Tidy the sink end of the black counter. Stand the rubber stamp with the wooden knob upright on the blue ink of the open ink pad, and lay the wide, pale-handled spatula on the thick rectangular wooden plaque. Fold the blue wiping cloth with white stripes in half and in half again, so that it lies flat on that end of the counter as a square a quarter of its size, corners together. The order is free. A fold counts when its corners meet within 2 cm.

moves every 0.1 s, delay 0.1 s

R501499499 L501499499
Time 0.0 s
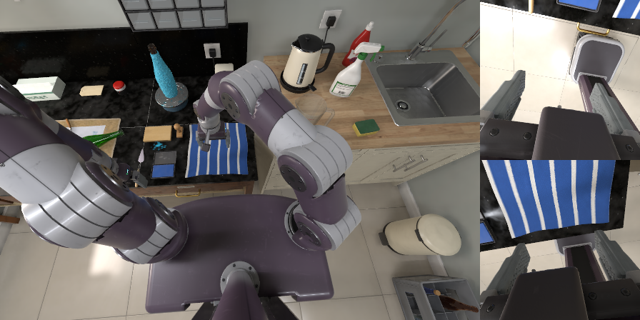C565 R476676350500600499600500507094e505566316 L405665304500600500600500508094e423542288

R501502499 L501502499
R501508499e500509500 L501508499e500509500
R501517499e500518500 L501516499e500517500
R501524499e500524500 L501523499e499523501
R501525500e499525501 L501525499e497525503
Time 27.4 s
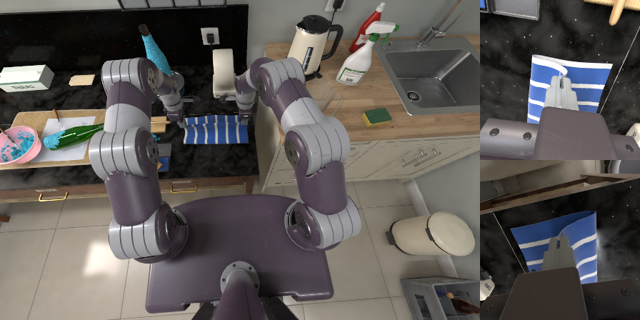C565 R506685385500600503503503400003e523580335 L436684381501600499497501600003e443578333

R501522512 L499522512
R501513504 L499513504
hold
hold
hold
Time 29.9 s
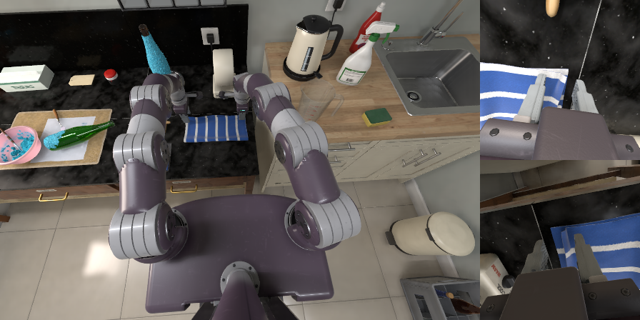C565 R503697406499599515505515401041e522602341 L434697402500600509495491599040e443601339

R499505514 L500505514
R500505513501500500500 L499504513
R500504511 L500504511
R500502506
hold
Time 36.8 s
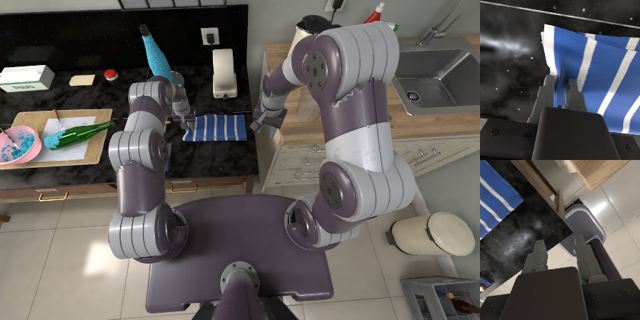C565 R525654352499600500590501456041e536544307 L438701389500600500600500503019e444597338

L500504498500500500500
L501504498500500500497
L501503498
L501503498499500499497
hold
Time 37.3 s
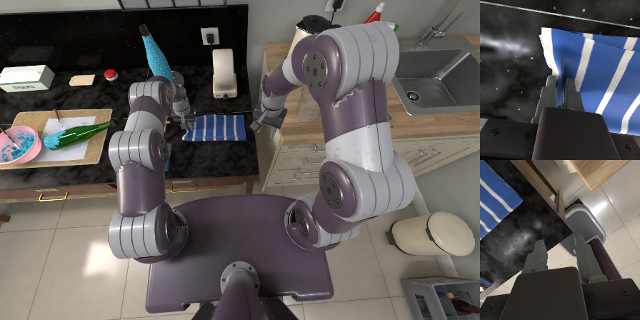C565 R525654352499600500590501456041e536544307 L438701389499600501600501504011e444597338

L500504498500500500497
L501504498500500500500
hold
hold
L504489499
L508478498
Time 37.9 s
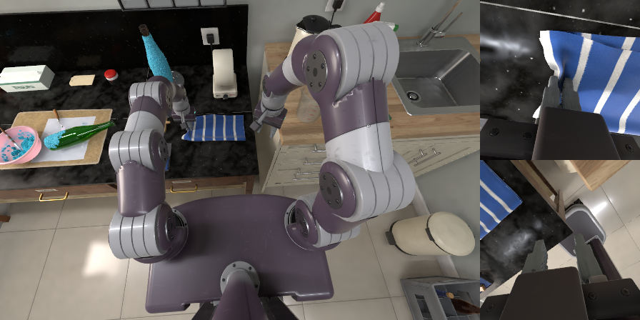C565 R525654352499600500590501456041e536544307 L438701389500600500600500504008e444597339

L511472499500500500497
L511475498
L508483499
hold
hold
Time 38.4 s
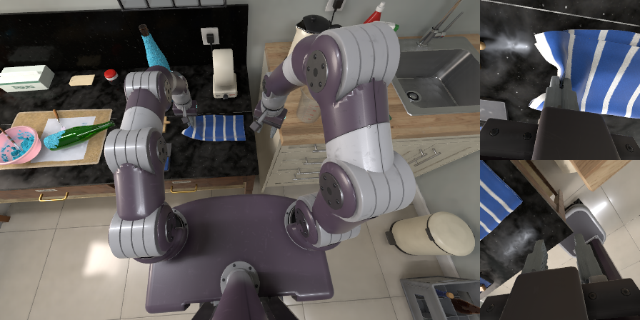C565 R525654351499600500590501456041e536544306 L442691389500600500600500504003e447587337

L500500499500500500507
L500499499
hold
hold
hold
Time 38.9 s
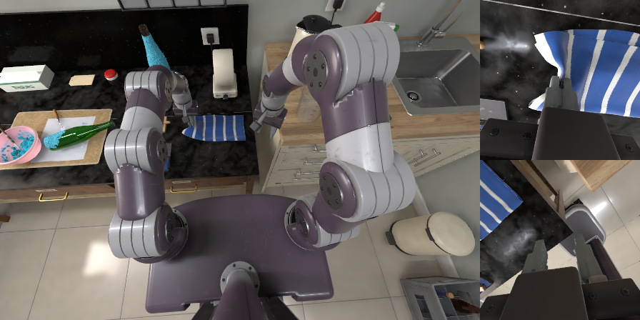C565 R525654351499600500590501456041e536544306 L443690389500600500600500504004e447587336

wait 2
L509489500500500501500
L519479500500500502500
L530473500500500502500
L538473499499500502500
L544477500499500503500
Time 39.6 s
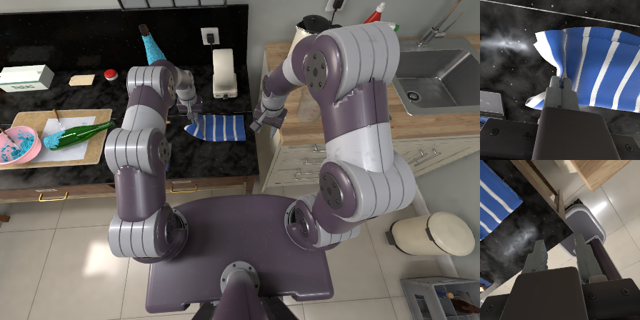C565 R525654351500600500590501456041e536544306 L449684389498600500600502504004e452582335

L546484499499500503500
L548492499500500502500
L548500500500500502500
L545513500500500502500
L539524499
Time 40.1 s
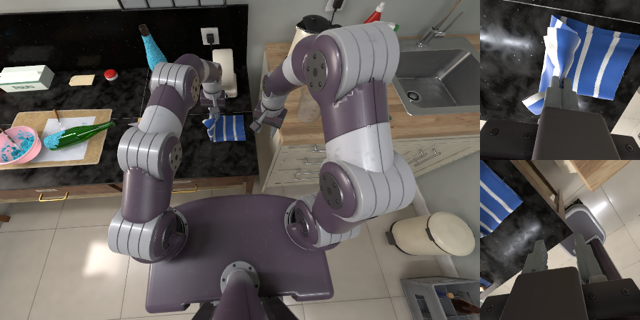C565 R525654351500600500590501456041e536544306 L476678390492600499600508504004e470584334

L527528499
L514526499501501500500
L505516499
hold
hold
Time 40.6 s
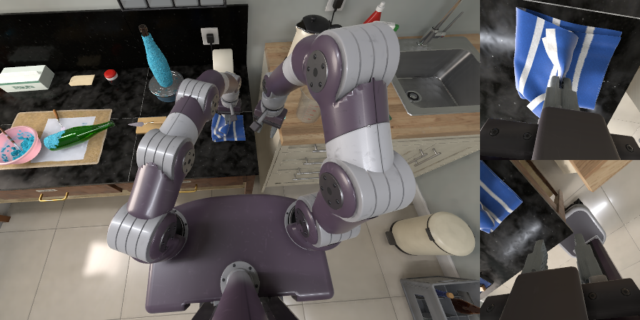C565 R525654351499600500590501456041e536544306 L486689390491600499600509503004e475593335

L499499499
hold
L500501499
L504506500
L509512500
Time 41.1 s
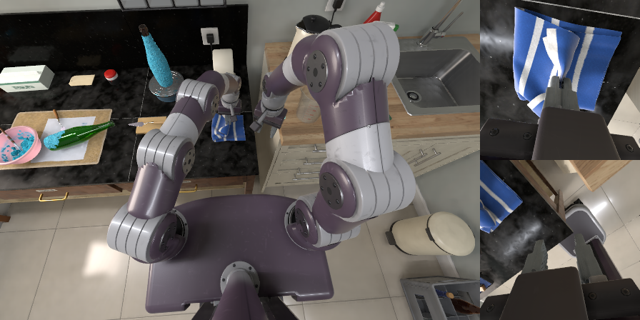C565 R525654351499600500590501456041e536544306 L486690390491600500600509503004e475593335

L512515500
L511514501
L507509500
hold
hold
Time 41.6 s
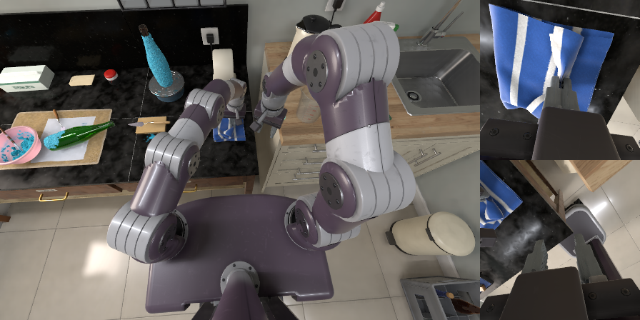C565 R525654351499600500590501456041e536544306 L491696390491600500600509503004e478601335

hold
hold
L499499499500500500536
hold
hold
hold
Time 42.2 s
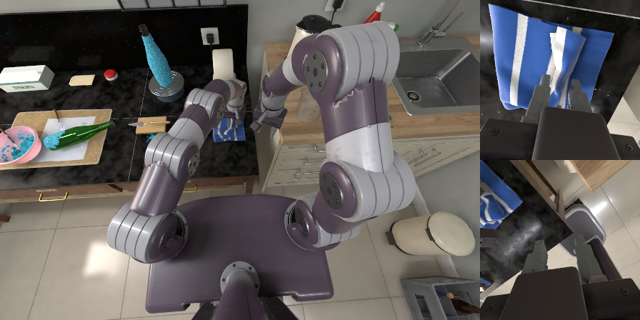C565 R525654351499600500590501456041e536544306 L490696391491600500600509503040e478601335

L500498499
L503494499
L506490499
L507489499
L506491499
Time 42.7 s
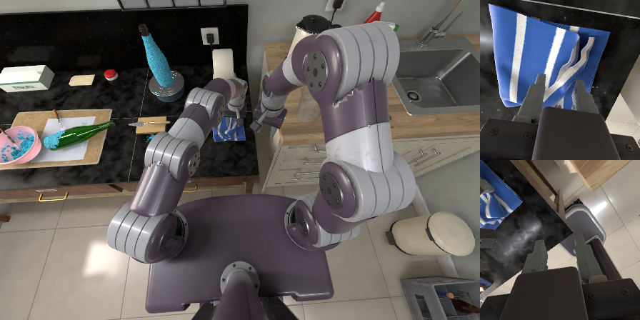C565 R525654351499600500590501456041e536544306 L492694391491600500600509503040e478600335

L503494500
L501497499
hold
hold
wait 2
L508504500502499498500
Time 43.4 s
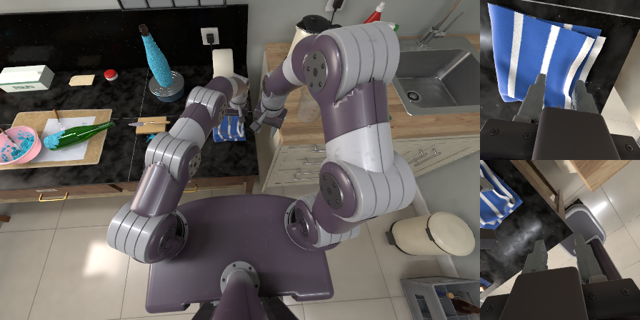C565 R525654351499600500590501456041e536544306 L494692391491600500600509503040e479599335

L516510501504499495500
L521514500505499494500
L521513500505499494500
L518510500503500496500
L516506500
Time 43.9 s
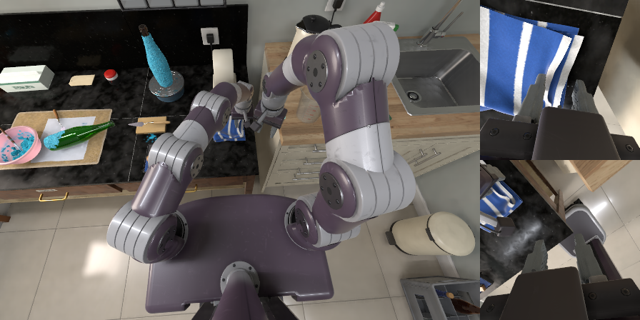C565 R525654351499600500590501456041e536544306 L503698391499600506600501505040e482603334

L514505500501500499500
L512504500
L507502499
L503500499
hold
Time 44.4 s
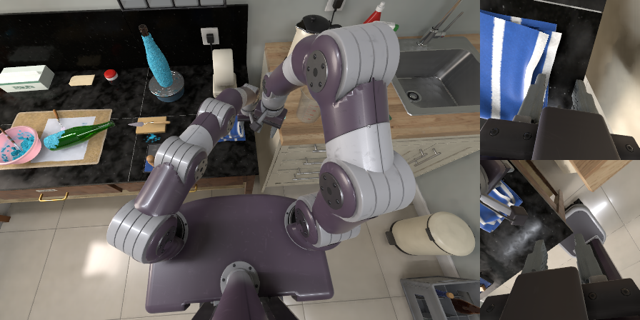C565 R525654351499600500590501456041e536544306 L508700392500600507600500505040e484608333

hold
hold
L499489499
L497479499
L486475495499500500500
L474479490497500500500
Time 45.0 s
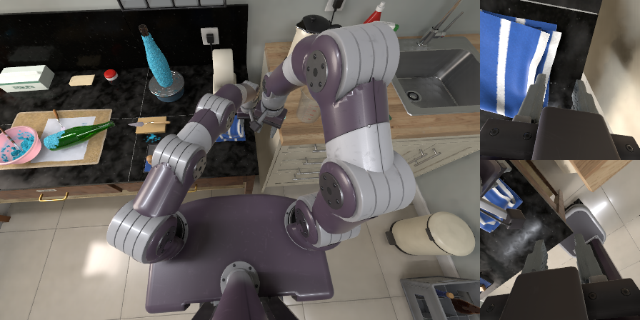C565 R525654351499600500590501456041e536544306 L507695392500600507600500505040e484603333

L463488488496500500500
L459496487495500500500
L464500488496500500500
L475500491497500500500
L487499495
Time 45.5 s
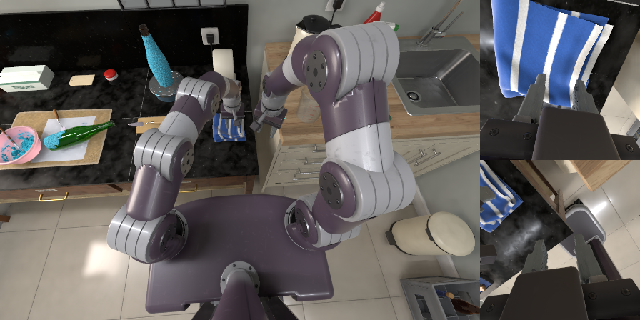C565 R525654351499600500590501456041e536544306 L490691386501600501600499505040e476591334

hold
L499499499
hold
L500500498500500500536
L500507495
L501513490
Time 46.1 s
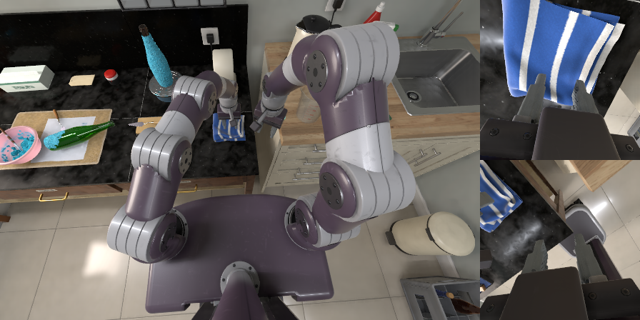C565 R525654351499600500590501456041e536544306 L488692385500600500600500505061e474590334

L501515487500501500500
L501512486
L501508485
L500505485
L500505486
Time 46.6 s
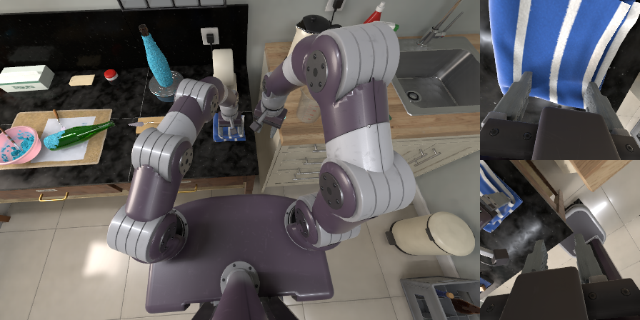C565 R525654351499600500590501456041e536544306 L489698379500600500600500504076e475590333

L500505488
L500503492
hold
hold
hold
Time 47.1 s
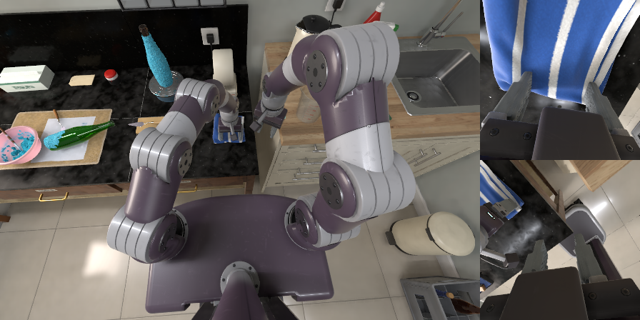C565 R525654351499600500590501456041e536544306 L489700375500600500600500504076e476590332

L500492500500499501500
L500485501
L500478503
L499477504
L500478506
L500483505
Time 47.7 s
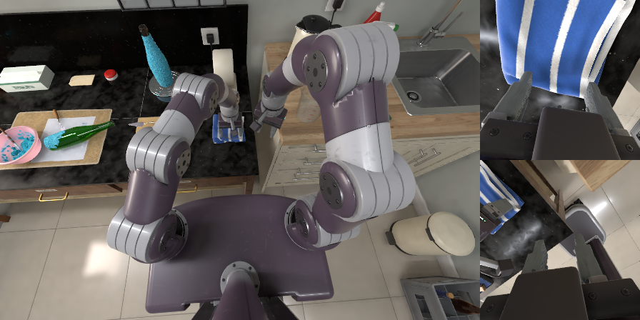C565 R525654351499600500590501456041e536544306 L489693376499600500600501505076e475585331

L500490503
L499496501
hold
hold
L499487498
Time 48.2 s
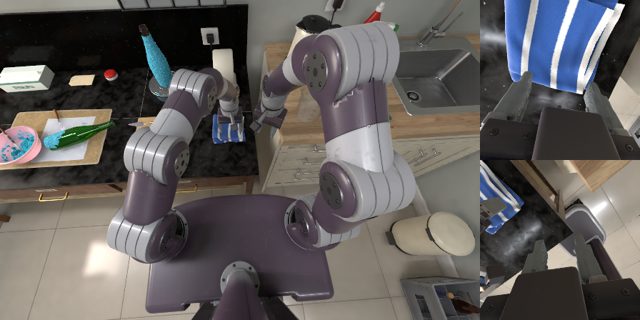C565 R525654351499600500590501456041e536544306 L489688378499600500600501505076e475582331

L496474498
L488461496
L479456492
L473455490
L470458489
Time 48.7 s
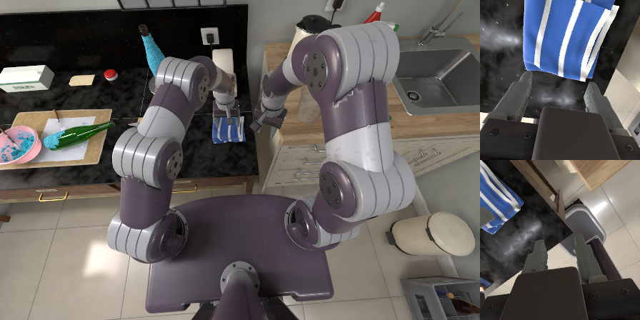C565 R525654351499600500590501456041e536544306 L485674377500600500600500505076e471571327

L474466491499500500500
L481475493
L490487496
L497495498500500500500
hold
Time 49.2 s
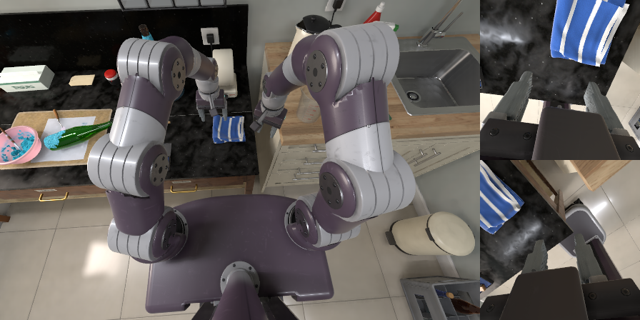C565 R525654351499600500590501456041e536544306 L474659373500600500600500505076e464558320

L500499499
hold
hold
hold
hold
